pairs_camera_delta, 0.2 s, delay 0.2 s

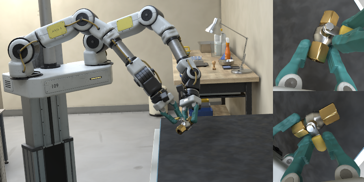R 148 100 1688, 62 78 5, -71 59 -38, 14. L 198 110 1691, -8 87 -49, -66 32 68, 26. Camera 541, -6 -98 -20

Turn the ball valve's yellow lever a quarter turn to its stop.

R: position x=-2 y=+1 z=-2 rotation rx=-5.5 ry=-8.0 rz=-1.9 grip=+12 | L: position x=+2 y=-1 z=-1 rotation rx=-0.6 ry=-1.2 rz=-0.5 grip=-26
